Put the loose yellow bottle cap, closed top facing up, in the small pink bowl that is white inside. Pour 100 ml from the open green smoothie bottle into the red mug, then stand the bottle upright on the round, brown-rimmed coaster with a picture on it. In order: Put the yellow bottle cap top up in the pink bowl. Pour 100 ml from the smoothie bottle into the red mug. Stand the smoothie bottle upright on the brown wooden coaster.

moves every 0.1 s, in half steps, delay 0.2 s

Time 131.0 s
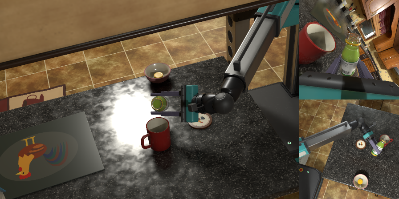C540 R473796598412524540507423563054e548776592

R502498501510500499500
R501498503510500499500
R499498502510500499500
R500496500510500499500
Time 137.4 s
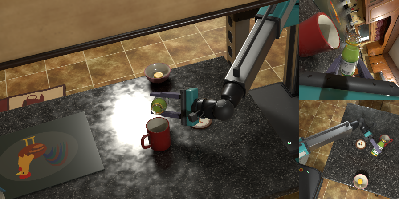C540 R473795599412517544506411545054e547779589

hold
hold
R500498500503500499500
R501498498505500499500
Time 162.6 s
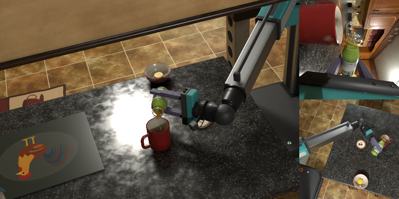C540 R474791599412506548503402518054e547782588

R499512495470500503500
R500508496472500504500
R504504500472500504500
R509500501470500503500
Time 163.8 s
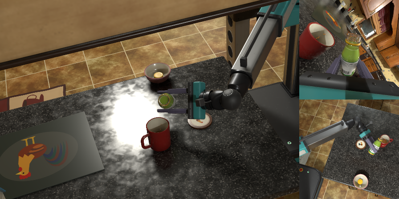C540 R481795599411527536509433573054e556772596

R536494499472500504500
R537496497472500504500
R537498497470500503500
R537498497470502503500
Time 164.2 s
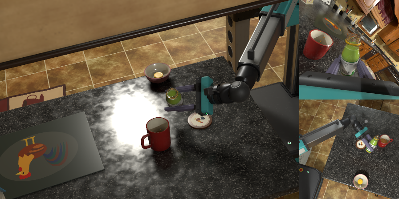C540 R488794598410532529510450586054e564768601

R535498496473502502500
R534502495473500502500
R533504497472500504500
R532504498470500503500
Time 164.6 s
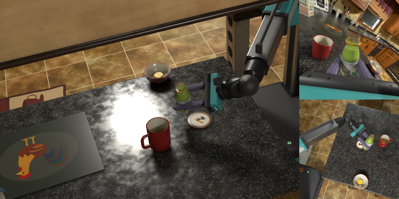C540 R496794597410536523512470595054e571767605

R530504497470500503500
R528508496473500502500
R527514493477500503500
R526522495486500503500
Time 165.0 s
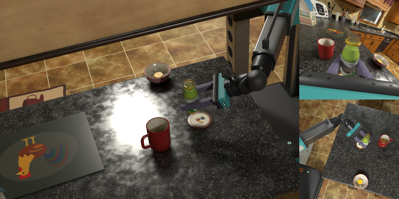C540 R502795597409538515512491599054e577767610

R524528496
R515528498
R507524500
R502518501
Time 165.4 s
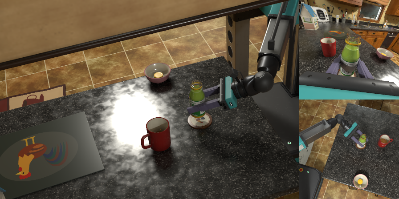C540 R508800596408537511512500599054e582772611

R500510500
hold
hold
hold
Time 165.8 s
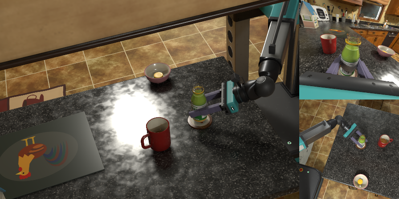C540 R508804596408537511512500599054e582774611

hold
hold
R500502500
R502506501
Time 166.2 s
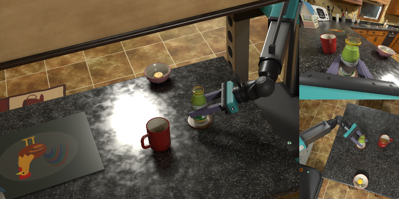C540 R508804596408537511512500599054e582774611

R502506501
R503506499
R500504500
R500504500
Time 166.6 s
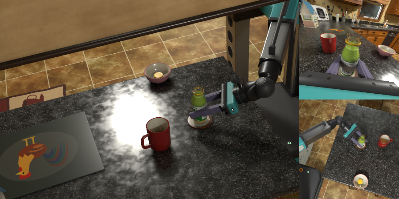C540 R508805596408537511512500599054e582776611

hold
R500502500
hold
R499502502
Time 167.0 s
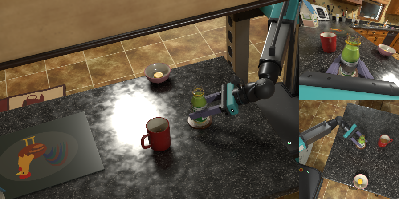C540 R508806596408537511512500599054e582776611

hold
hold
R500498500
hold
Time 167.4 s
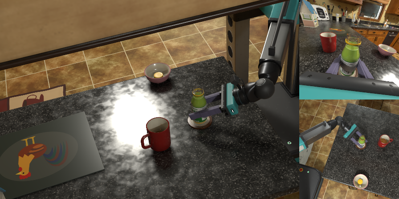C540 R508806596408537511512500599054e581776611

hold
hold
hold
hold
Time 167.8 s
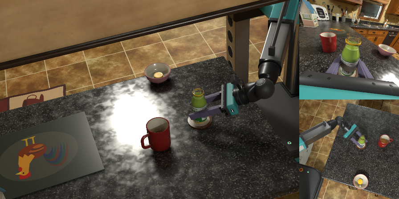C540 R508806596408537511512500599054e581776611

R500500500500500500540
R500500500500500500540
R500500500500500500540
R500500500500500500540
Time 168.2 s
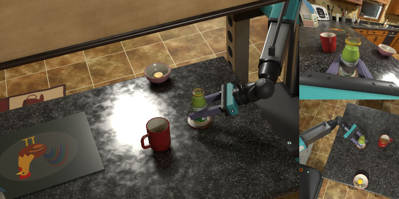C540 R508806596408537511512500599054e581776611

R500500500500500500540
R500500500500500500537
hold
hold
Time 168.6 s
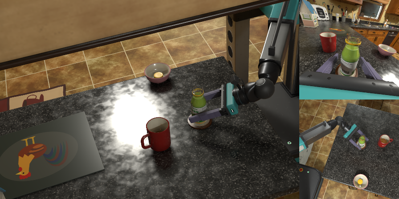C540 R508806596408538511512500599094e581776611

hold
hold
hold
hold
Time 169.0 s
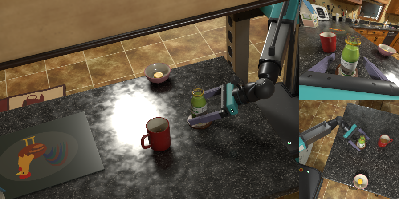C540 R508806596408538511512500599115e581776611

R505498499500500500513
R514494497
R528486496
R540478496
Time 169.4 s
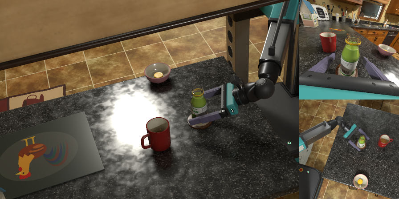C540 R509806596408538511512500599115e582776611

R553470495
R562462494
R565456493
R564450495
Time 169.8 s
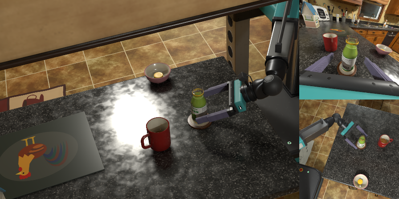C540 R518801594408538511512500599128e592771610

R560444494
R556444492
R543448491
R531458495
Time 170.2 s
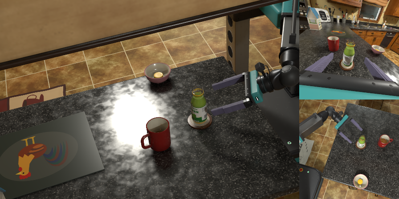C540 R531790593408538511512500599128e603761610

R518470497
R511482497
hold
hold
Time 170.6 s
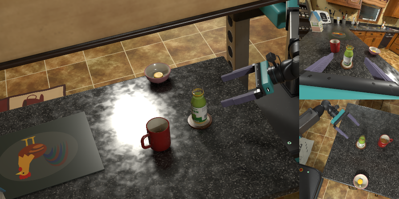C540 R537782592408538511512500599128e607755609

hold
R500498500
hold
hold
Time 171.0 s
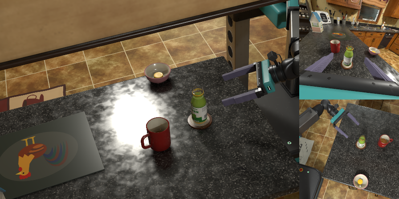C540 R538782592408538511512500599128e607755609

hold
hold
hold
hold
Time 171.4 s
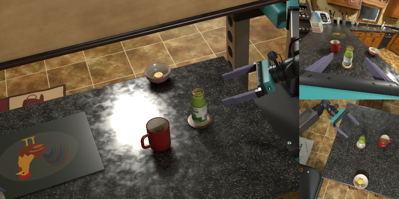C540 R538781592408538511512500599128e607755609

hold
hold
hold
hold
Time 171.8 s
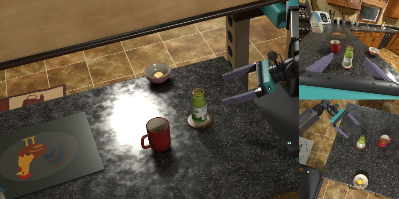C540 R538781592408538511512500599128e607755609

hold
hold
